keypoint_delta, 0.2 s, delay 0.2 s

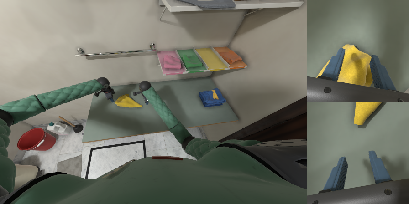R -60 743 531, -1 99 10, -35 -10 93, 40. L -369 745 559, 0 100 6, -37 -6 93, 46. Base. Head -9 54. Camera 1602, 0 82 58, 100 0 0

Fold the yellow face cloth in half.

R500500500 L505503507485502489516500506 B500500500 E500499
